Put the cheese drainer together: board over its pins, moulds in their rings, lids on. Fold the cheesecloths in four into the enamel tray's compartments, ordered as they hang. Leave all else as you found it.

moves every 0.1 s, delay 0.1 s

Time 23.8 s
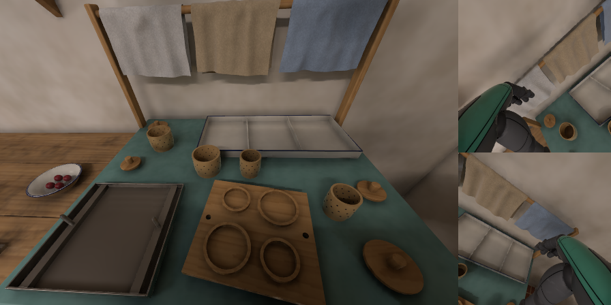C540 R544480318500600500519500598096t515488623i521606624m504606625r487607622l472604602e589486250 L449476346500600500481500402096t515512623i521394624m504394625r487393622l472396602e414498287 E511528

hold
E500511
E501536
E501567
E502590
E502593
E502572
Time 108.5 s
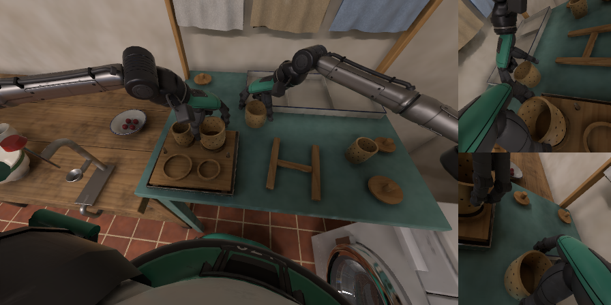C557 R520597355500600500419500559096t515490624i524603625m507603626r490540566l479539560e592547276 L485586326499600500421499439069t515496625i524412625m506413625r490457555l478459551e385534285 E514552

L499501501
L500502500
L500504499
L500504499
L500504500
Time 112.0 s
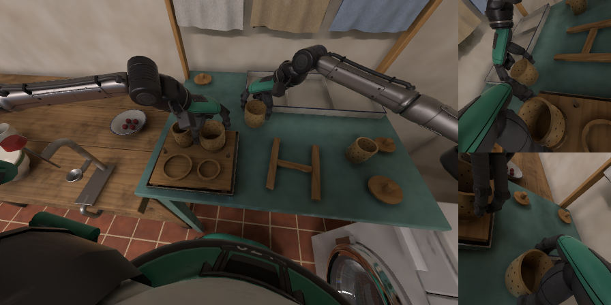C557 R520597355500600500419500559070t515505625i524590625m507590625r490540564l479539558e592547276 L485589326499600500421499439091t515506624i524400625m506401625r490459558l478460553e385535285 E514552

Rt500511500r500500497l501501497 Lr500500506l500501504
Ll501501504
Rr500500497l500500498 Ll501500504
Rr500500497l500500498 Lr500500502
hold
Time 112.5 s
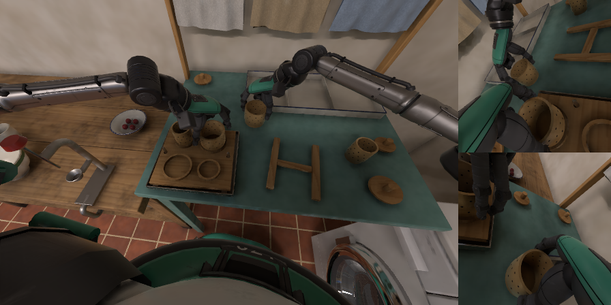C557 R520597355500600500419500559070t515504625i523589625m507589625r491540560l479540555e592547276 L485589326499600500421499439096t515508624i524397625m506398625r490459565l479461559e385535284 E514552

Rr500501497l500501498
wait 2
Rt501511500r499501499l500501499 L500499499
R500499500 L500497499
R500498500 L500493499
R500497500t501512500r500501499l500501499 L500489500
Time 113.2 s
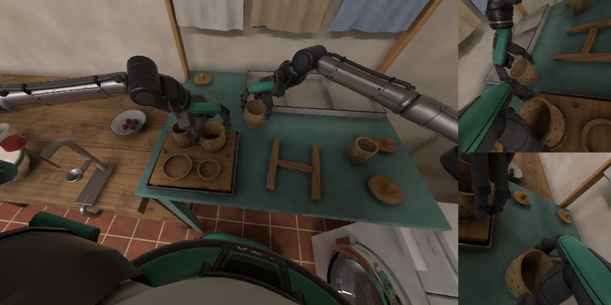C557 R520597355500600500419500559070t515504625i523589625m507589625r490541557l479541552e592547276 L485589326499600500421499439096t515508624i524397625m506398625r490460566l479461560e385535284 E514552

R500494500 L500483501
R500491499 L499479502
R499488499 L496477505500499500500
R498485498 L493478509500498500500
R496480496 L488482516500497500500
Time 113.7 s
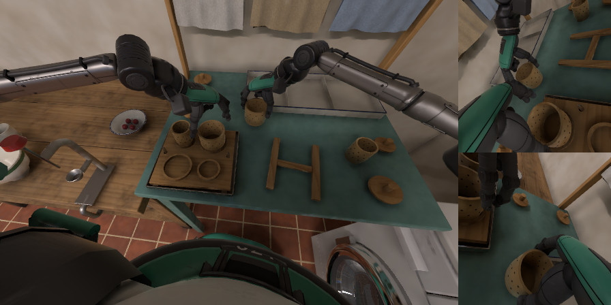C557 R520594355500600500419500559070t516504625i523588625m506589625r490542556l478542551e592546276 L484581327499600500421500439096t515508624i524397625m506397625r490460566l479461560e385533284 E514552

R495477495 L484487523500496500500
R495474494 L480492529500495500500
R495472494 L479495532500494500500
R494472493 L478497533500494500500
R493473494 L478498533500494500500
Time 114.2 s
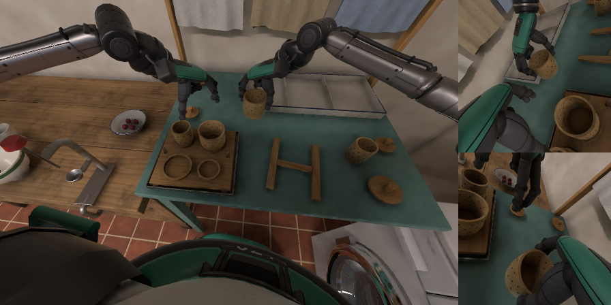C557 R518583352500600500419500559070t516504625i523588625m506589625r490542556l478542551e593542277 L476575339500600500426500433096t515508624i524397625m506397625r490460566l479461560e384532282 E514552

R490476491e499487502 L480500532500495500500
R487478489e499487502 L482501529500495500500
R482484484e499490502 L486503523500495500500
R477489480 L489505518501495500500
R472494477 L492506514501496500500
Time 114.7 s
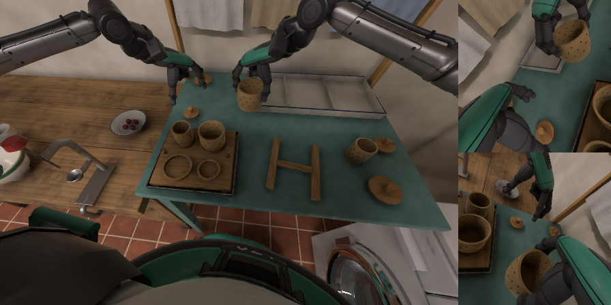C556 R513572348500600500419500559070t516504625i523588625m506589625r490542556l478542551e593536278 L467575354500600499432499426096t515508624i524397625m506397625r490460566l479461560e385532284 E514552

R469495476 L494506511501497500500
R467497474 L495507509500497500500
R467497473 L496507508500497500500
R468497472 L496507509500497500500
R469497472e488494507 L496508509
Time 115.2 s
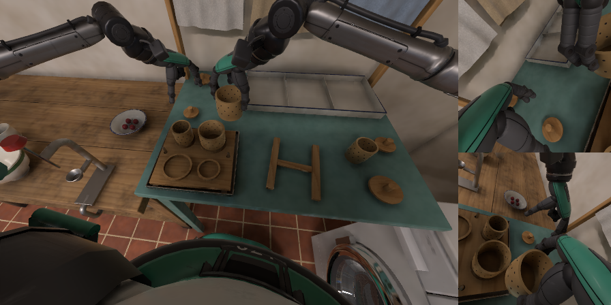C557 R497569335501600500419500559070t516504625i523588625m506589625r490542556l478542551e589535280 L464578360500600499437499422096t515508624i524397625m506397625r490460566l479461560e385533285 E514552

R469497471e487493507 L496508508500498500500e502499502
R468498472e484494507 L496507507500497500500
R468499471e482496508 L498506505
R469502472e481497508 L499508503
R470503473 L499509502
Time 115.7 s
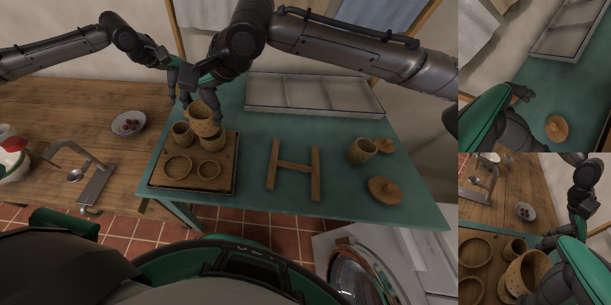C556 R483569323501600500419500559070t516504625i523588625m506589625r490542556l478542551e581532284 L462582364500600499440499420096t515508624i524397625m506397625r490460566l479461560e386534286 E514552

R469501474 L499507502
R470503474 L500509500
R473504476t499512500r500501500 L500509499
R478507480 L501508499
R484510485 L500507500
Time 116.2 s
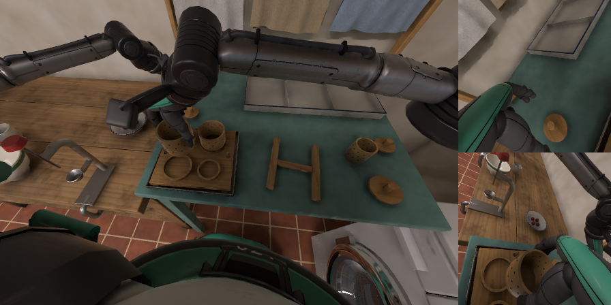C556 R468571309501600500419501559070t516504625i523588625m506589625r490542556l478542551e570532287 L462587365500600499440499420096t515508624i524397625m506397625r490460566l479461560e387535286 E514552

R490514491 L501505500
R495516495 L500505500
R499518498 L500504500
R501518499e502506499 L500504500
R501518500e502505500 L500503500
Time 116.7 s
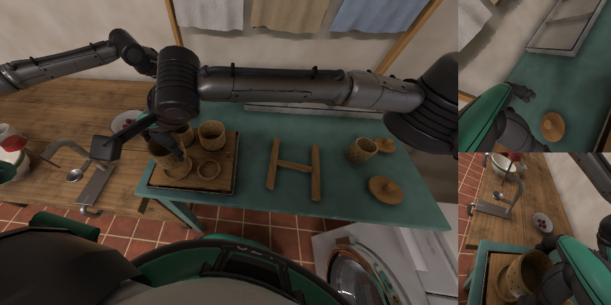C556 R461578304500600500419500559070t515504625i523588625m506589625r490543556l478542551e566535288 L462590364500600499440499420096t515508624i524397625m506397625r490460566l479461560e387535286 E514552

R500515500 L501503499
R500512500t501512500 L500502499
R499507501 L500500500
R500504500
R500502500
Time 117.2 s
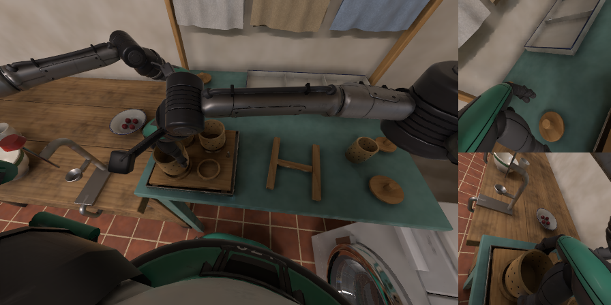C557 R461585304500600500419501559070t515504625i523588625m506589625r490543556l478542551e566537288 L462591364500600499440499420096t515508624i524397625m506397625r490460566l479461560e387535286 E514552

hold
R500499500
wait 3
R500499499
R500500499
R500500498
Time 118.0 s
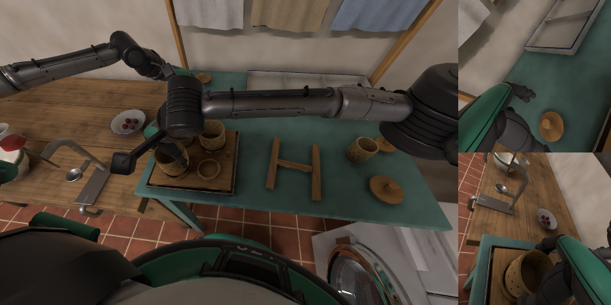C557 R461586304500600500419500559070t515504625i523588625m506589625r490543556l478542551e566537288 L462591364500600499440499420096t515508624i524397625m506397625r490460566l479461560e387535286 E514552

R501501498
hold
R501502500
R500503500t502512500m500494500
R500504500
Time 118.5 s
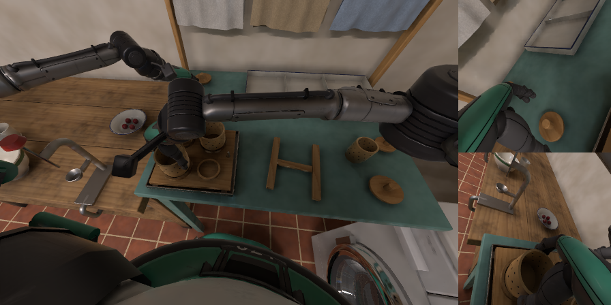C557 R461587303500600500419500559070t515504625i523588625m506589625r490543556l478542551e567538288 L462591364500600499440499420096t515508624i524397625m506397625r490460566l479461560e387535286 E514552

R500504500
R500503500
R500503499
R500504499
R500503499
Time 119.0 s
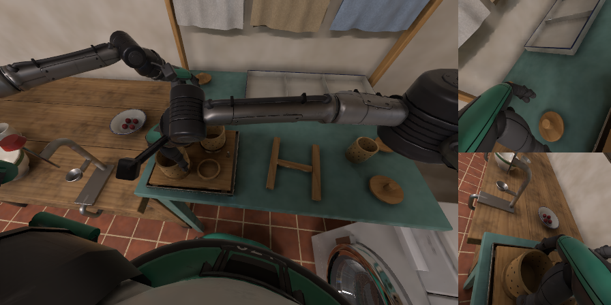C557 R461589303500600500419500559070t516504625i523588625m506588625r490543556l478542551e567539288 L462591364500600499440499420096t515508624i524397625m506397625r490460566l479461560e387535286 E514552

hold
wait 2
Rt499512500
R500500499t500506500i500496500m500497500 Lt500494500i500507500m500506500
Rt501500500i500500501m500499500 Lt500489500i500512500m500511500
Rt501499500i500501500m500501500 Lt500489500i500512500m500512500
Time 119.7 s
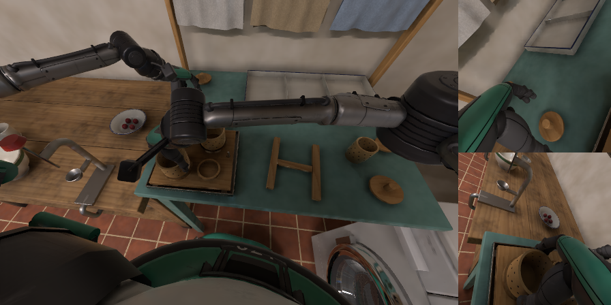C557 R461590303500600500419500559070t516504625i524589625m506589625r490543556l478542551e567540288 L462591364500600499440499420089t515505625i524402626m506400625r490460566l479461560e387535286 E514552

Rt501498500i500502500m500502500 Lt500490500i500512500m500512500
Rt500498500i500502499m500502500 Lt500488500i500513500m500512500
Rt500497500i500503500m500503500 Lt500487500i500512500m500512500
Rt499492500i500509500m500509500r500498503l500498503 Lt500489500i500510500m500512500
Ri500509500m500509500r500497504l500499503 Lt500492500i500505500m500505500
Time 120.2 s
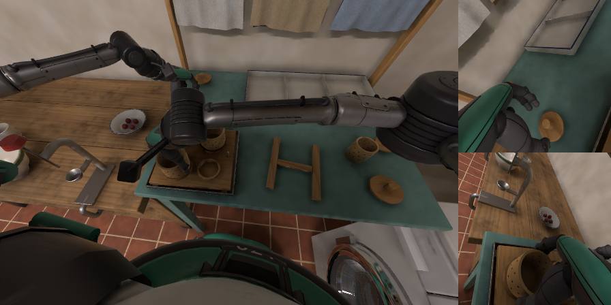C557 R461590303500600500419500559076t516501625i524591625m506591625r490543556l478542551e566540288 L462591364500600499440499420055t515489625i524420625m506418625r490460566l479461560e387535286 E514552

Rr500498506l501498506 Lt500498500i500503500m500504500
Rl500500504 Lt500502500m501500500
Rr500500503l500500503 Lt500498499i499503499m500504499l500500499
Rr500500502l500500502 Lt500498500i500501500m500501500l501500500
Rr500500502 Lt500495500i500502500m500502500
Rr500500502 Lt500499500i500499500m500499500l500500501
